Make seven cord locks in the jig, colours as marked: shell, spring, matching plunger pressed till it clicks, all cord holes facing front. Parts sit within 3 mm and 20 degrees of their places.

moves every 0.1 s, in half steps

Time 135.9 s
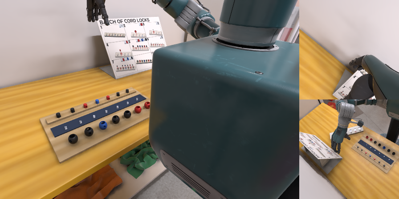C532 R447519428500600500428500570096t515488623i521606624m504606625r487607622l472604602e536512421

R499498497
B495500500
B483500500
B468500500
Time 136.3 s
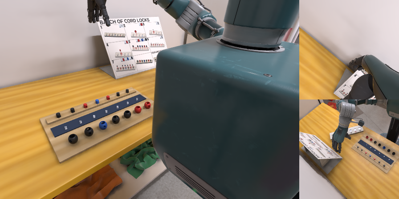C532 R450520425500600499428501570096t515488623i521606624m504606625r487607622l472604602e538512419

R508494491 B454500499
B446500499
B444500499
B449500500
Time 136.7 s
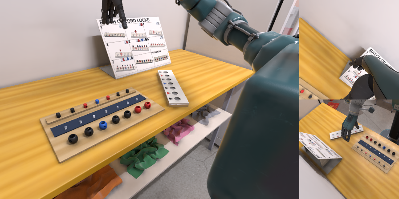C532 R468519408500600500429500570096t515488623i521606624m504606625r487607622l472604602e554512404

B458500500
B472500500
R496502500 B488500500
hold
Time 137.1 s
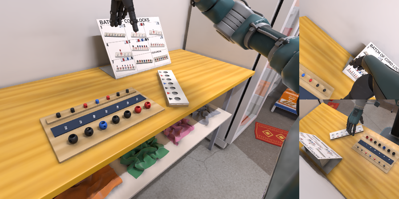C532 R475519401500600500429500570096t515488623i521606624m504606625r487607622l472604602e564513394

hold
hold
hold
hold
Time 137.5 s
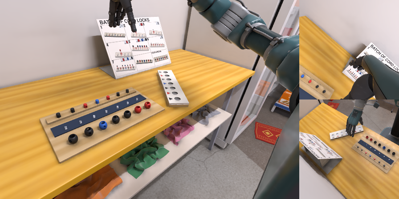C532 R474519401500600500429500570096t515488623i521606624m504606625r487607622l472604602e563512395

hold
hold
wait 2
Ri501500500r500494501l500499500
Ri502500500m501500500r500467498l502482507
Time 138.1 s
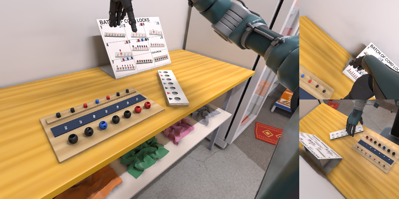C532 R475519401500600500429500570096t515488623i521606624m504606625r487606622l472604602e563512395

Rm502500500r502438474l505451500
Ri502500500r502444453l507437475
Rr503467451l505454453
Rr502492471l503482460
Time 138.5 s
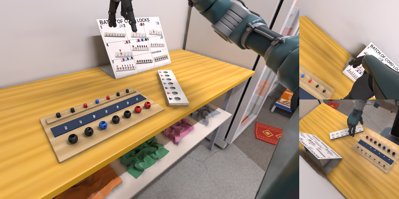C532 R475519401500600500429500570096t515488623i524605624m506606625r490541580l478539582e563512395

Rl500499479
Rl501500496
R502504495t500505501i500492501m500495500r500501496l501501496
R509516489500498500500t500510501i500486501m500489500
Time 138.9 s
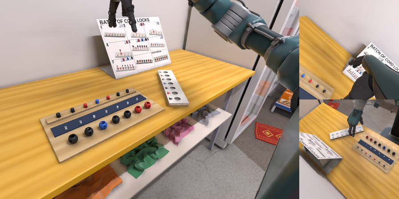C532 R475520401500600500429500570096t515489623i524604625m506605625r490539569l479538562e563513395

R519532482500492500500t500511501i500486501m500488500l500501498
R529550473500480500500t500513500i500489500m500488500
R538562464500470500500t500512500i500489500m500488500
R542570459500466500500t500513500i500489500m500488500
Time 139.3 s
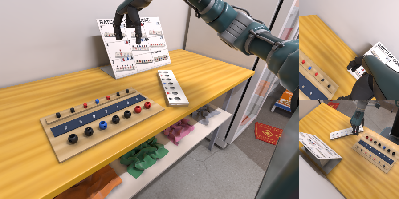C532 R481530396500600500420500560069t515504624i524587626m506590625r490540566l479539560e572520397

R542576459500464500500t500514500i500489500m500488500
R541578461500464500500t500512500i500490500m501488500
R539578465500464500500t500510500i500495500m501493500
R537578466498462499500t500502500i500496500m500495500
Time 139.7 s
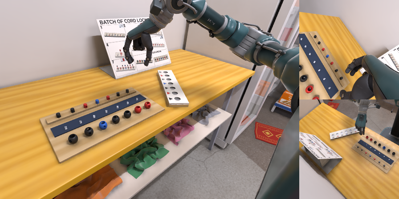C532 R490547388500600501407499536041t515519624i524574626m507576625r490540566l479539560e587530398

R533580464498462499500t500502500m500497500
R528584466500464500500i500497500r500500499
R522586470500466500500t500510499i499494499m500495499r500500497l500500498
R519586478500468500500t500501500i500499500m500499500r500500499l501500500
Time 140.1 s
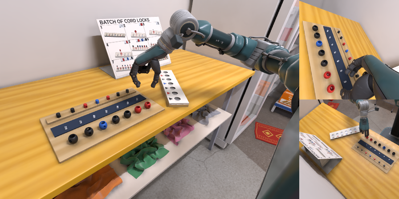C532 R496565382500600500400500509035t515522624i524571626m506572625r490540566l479539559e598538396

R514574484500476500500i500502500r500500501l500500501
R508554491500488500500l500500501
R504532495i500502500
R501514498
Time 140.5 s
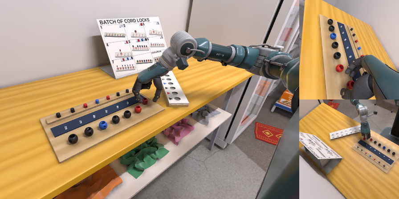C532 R498578380500600500400500497036t515521624i524572626m506572625r490540566l479539560e602543395

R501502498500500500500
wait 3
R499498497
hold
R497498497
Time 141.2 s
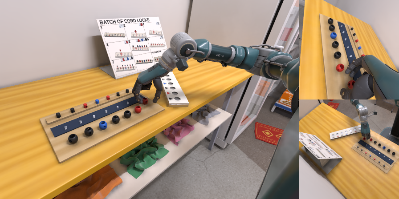C532 R498578380500600500400500497036t515521624i524572625m506572625r490540566l479539560e602543395

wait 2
R501498498
hold
R499492502500502500500
R498486505500504500500
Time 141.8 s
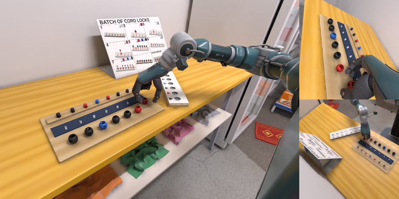C532 R498577380500600500400500498036t515521624i524572625m506572625r490540566l479539560e602543395

R492488518500508500500
R486496531500512500500
R488504527500510500500
R494510515500506500500
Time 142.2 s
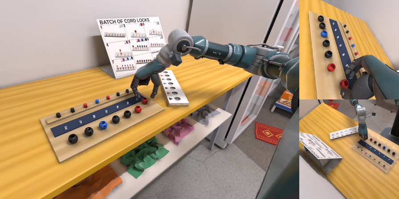C532 R496576386500600500400500505036t515521624i524572625m506572625r490540566l479539560e600543395

R498508504
hold
hold
R500514500
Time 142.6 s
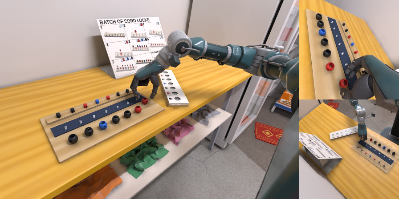C532 R495578386500600500400500506036t515521624i524572625m506572625r490540566l479539560e600543395

R500528500
R498526499
R499518497
R500510496
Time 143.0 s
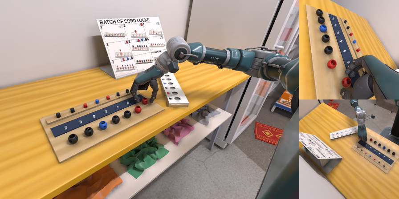C532 R495583387500600500400500506036t515521624i524572625m506572625r490540566l479539560e601545395

hold
R501500498
Rm500501500
Rt500503500i500497500m500497500
Rt500505500i500495500m500495500
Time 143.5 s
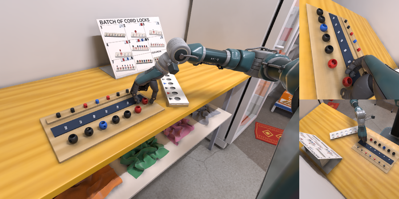C532 R495583387500600500400500506034t515522624i524571625m506571625r490540566l479539560e601545394

Rt500505500i500495500
Rt500505500i500495500m500495500
Rt500504500i500495500m500495500
Rt500504500i500495500m500495500
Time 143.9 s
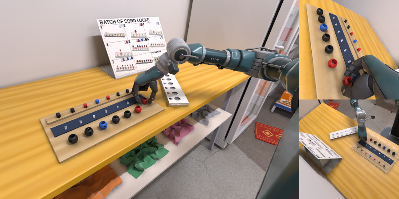C532 R495583387500600500400500506022t515528624i524565626m506565625r490540566l479539560e601545395

Rt500504500i500495500m500495500
Rt500499500i500494500m500501500
Rt500501500i500499500m500499500
Rt500506498i500498499m500497499r500500499l500500499
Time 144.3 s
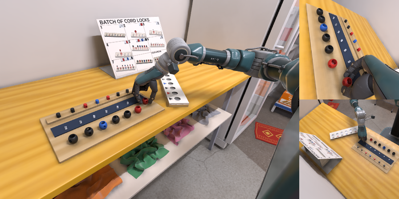C532 R495583387500600500400500506021t515527625i524562626m506564626r490540566l479539560e601545395

Rt501509498m500496499r500500497l500500497
Rt501507498m500497499
Rt500506499i499497499r500500497
R500496496m500496499r500500497l501501498
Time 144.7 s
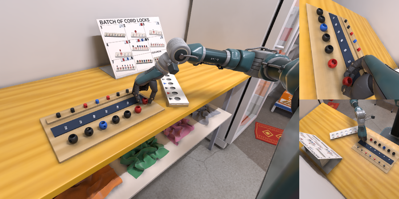C532 R495583387500600500400500506019t515529624i524562625m507564626r490540563l478539557e601545394

R500484496l501501498
R501468498500502500500
R506454511500512500500t501507498r500501498l500501498
R511446525500522500500
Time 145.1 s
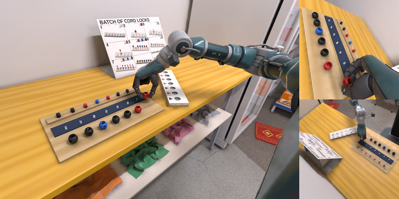C532 R496576389500600500401500512019t515529624i524562625m507563626r490541560l479541554e601543395

R516456533500530500500
R517472536500536500500m499496498r499501499
R518482538502538501500
R516486538503538499500
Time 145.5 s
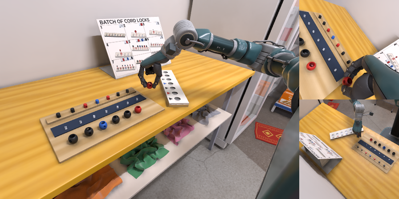C532 R500570397499600500407499538019t516529624i524562625m506563625r490542559l479541554e603540395

R516492538501538498500r500500499
R515494540500536500500t500508499l500500499
R518496538500536500500
R518496538500538500500r500501499
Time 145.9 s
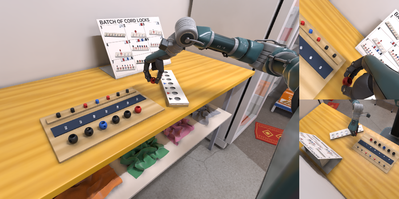C532 R504569406499600499422500562019t516529625i524562625m506563625r490542558l478541553e604539395

R516498538501538498500t500508498
R516498538501536498500i500496499
R516498538502536501500
R516498538502538501500
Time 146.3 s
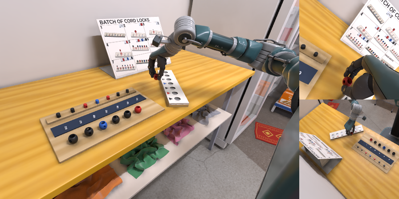C532 R507569415499600500442500582019t515529625i524562625m506563625r490542558l478541553e604539395

R516498538501538498500
R516498538501536498500
R519498537500536500500
R519498537500538500500
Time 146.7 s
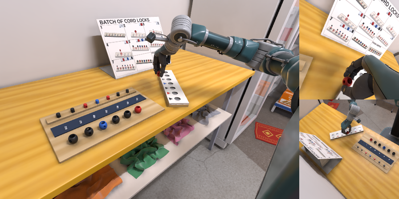C532 R511569424499600499467500595019t515529625i524561625m506563625r490542558l478541553e602539395

R518498538501538498500
R517500540501536498500
R519500541502536501500
R520502539502536501500
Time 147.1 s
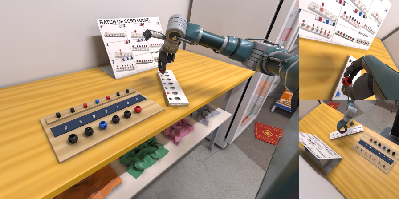C532 R515569434499600500495500600019t515529625i524561625m506563625r490542558l478541553e598539396

R519502537501538498500
R517500536501538498500
R514502537500536500500
R514506537500536500500
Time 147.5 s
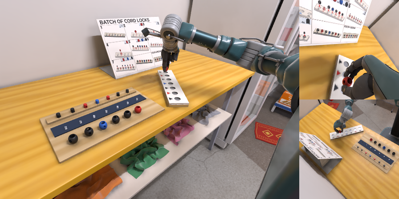C532 R519570442499600499523501597019t515529625i524561625m506563625r490542558l478541553e593539397

R517512540501536498500
R518516543503532499500
R517522531502518501500
R511524516500506500500
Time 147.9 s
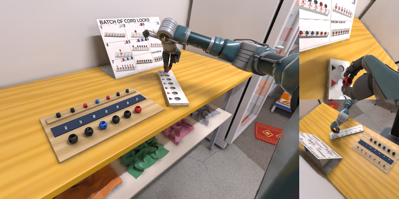C532 R523575450500600500541501591019t515529625i524561625m506563625r490542558l478541553e589540397

R505514504
hold
R499500497502500501500
hold
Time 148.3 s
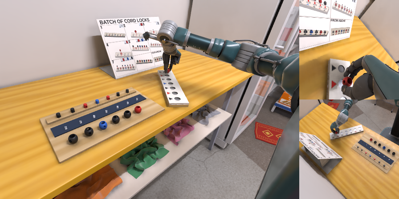C532 R523576451500600500541500591019t515529625i524561625m506563625r490542558l478541553e589541397

hold
R500510496500502500500
R502522496500504500500
R501524498
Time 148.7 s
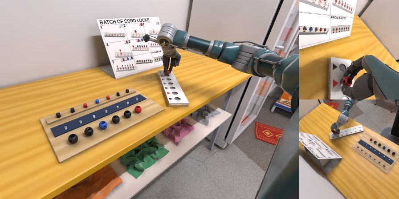C532 R523579451500600500543500590019t515529625i524561625m506563625r490542558l478541553e589542397

R501518498
hold
hold
R501500498t500506498i499497499m500497499
Rt500502500i500499500m500499500
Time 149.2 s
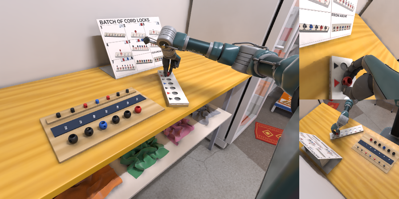C532 R523581451499600500543500590019t515529624i524561625m506563625r490542558l478541553e590542397

Rt500499500i500501500m500501500
R502498496t500499500i500502500m500502500
Rt500498500i500502500m500502500
Rt500497500i500503500m500503500
Rt500495500i500504500m500504500
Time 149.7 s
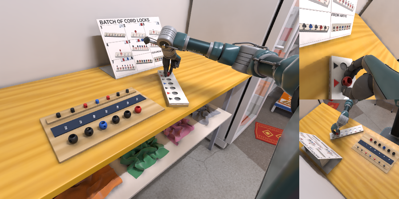C532 R523581451500600500543500590023t515527625i524564625m506566625r490542558l478541553e590542397

Rt500495500m500504500
Rt500496500
Rm500501500
Rt501500500
Rt500501500
R501496498
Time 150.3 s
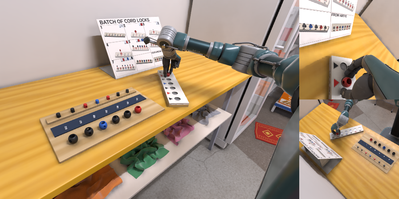C532 R523581451500600500543500590031t516522624i524567625m506569625r490542558l478541553e590542397

R501482498
R501466494t500501500i500501500r500500502l500500502
R490454478500494500500t500502500r500499504l500499504
R477450462500484500500i500501500r500500504
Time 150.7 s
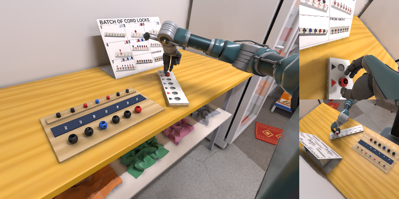C532 R523575449499600500541500591030t515524624i524568625m506569625r490542560l478541554e590540397

R470462448500474500500r500500503l500500503
R467478442500468500500r500500502l500500502
R466490439500466500500r500500502
R464496438500464500500
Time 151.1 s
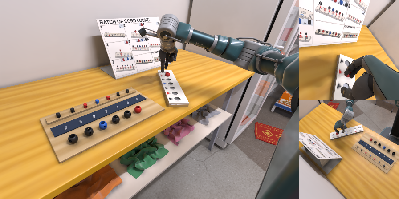C532 R515569437499600500520500598029t516525624i524568625m506569625r490542563l478540558e591539397

R464498438500464500500r500500502l501500501
R463498440500464500500r500499501
R463500440500464500500r500499501
R463502440500464500500r500499501l500499501
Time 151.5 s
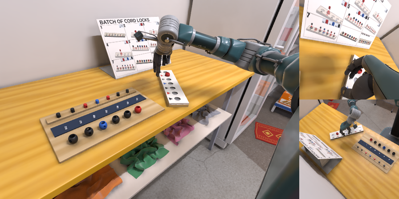C532 R507569425500600501493499600029t516525624i524568625m506569625r490541565l479540559e591539397

R465502441500464500500
R465500441500464500500r500499501
R464498438498464499500
R463496436498462499500
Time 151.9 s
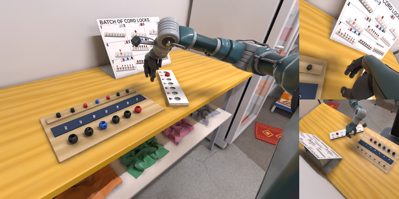C532 R500570412500600500466500594029t516525624i524568625m506569625r490540566l478539559e589540397

R463498436499462502500
R464504438499464502500
R464514438500468500500
R467520440500472500500
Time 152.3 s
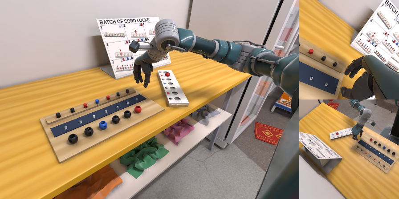C532 R491571399500600500442500581029t516525624i524568625m506569625r490540566l478539559e585541397

R479528458500482500500
R489530480
R496518494
hold
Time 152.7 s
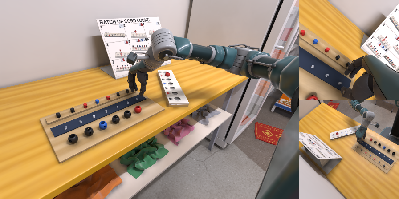C532 R488576393500600500435500576029t516525624i524568625m506569625r490540566l478539559e583544397

hold
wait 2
Rt499496501i499506501m500496498
Rt499485502i497518502m499483486
Rt499473501i495529501m499477469
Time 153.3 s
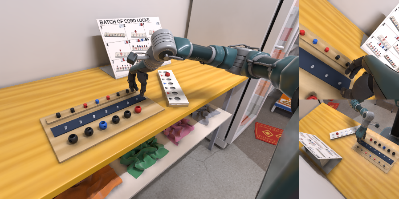C532 R488576393500600500436500577034t515520626i523575627m506563622r490540566l478539559e583544397

Rt500469498i495530498m500480459
Rt501476496i494520496m501492467
Rm501499481
Rm501499491
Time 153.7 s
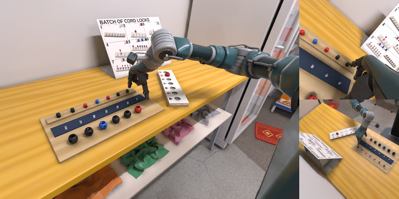C532 R488576393500600500436500577070t515489623i516604624m506545579r490540566l478539559e583544397

hold
hold
Rm500500499
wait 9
R499504497t499508502i499498501
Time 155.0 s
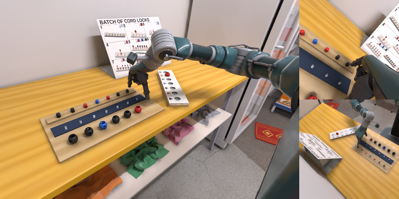C532 R488576393500600500436500577072t516487623i516606624m506543574r490540566l478539559e583544397

R499510497t499514502i499493502
R499512497t500516500i500489501
R499510497t500513496i500487501
R497510497t500510490i500489495
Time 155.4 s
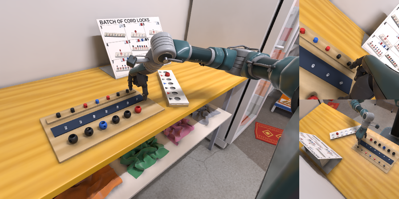C532 R488579393500600500436500577050t515504623i515594626m506543574r490540566l478539559e583545397

R497510497t501511484i500489488
R499512497t501509487i501488483
R499512497t501511491i501489487
R499512497t501511496i501490493
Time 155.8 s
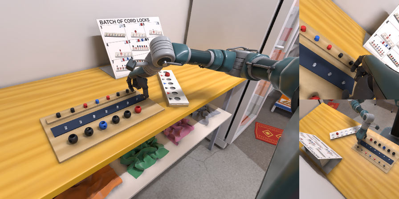C532 R488582393500600500436500577029t516516608i516578609m506543574r490540566l478539559e583546396

R500514496t501510498i501490498
R502514496t501510500i501489500
R501512498
R499512497t500504500
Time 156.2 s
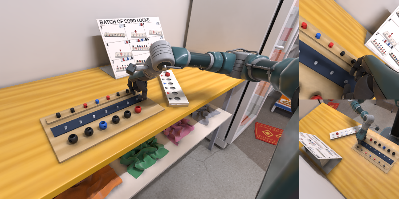C532 R488585393500600500436500577011t517529607i517566608m506543574r490540566l478539559e584547396

R499512497t500503500i500496500
R499508497t500495499i501497499m500500499r500500499
Rt500497500i500498500m499500500r500501500
Rt500501500m499500500r500501500
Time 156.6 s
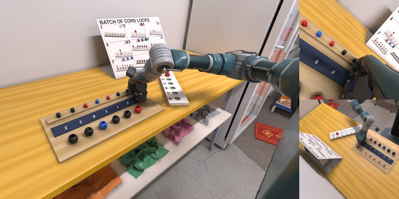C532 R487587393500600500436500577010t517528606i518562608m506543574r490540566l478539559e584548396

Rt500502499i500498499m500500499r500500499
Rt500502500i500497500m501500500r500499500
Rt500505500i501495500
Rt500504500m500500501r500500501
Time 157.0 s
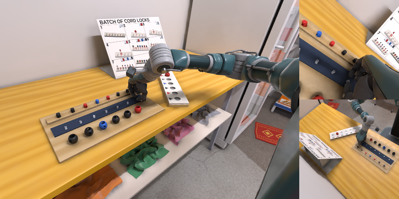C532 R487587393500600500436500577006t517531606i518560608m507543573r490540566l478539559e584548396

Rt500504500i501495500
Rt500503500i500495500
Ri500495500
Rt500503500i500495500
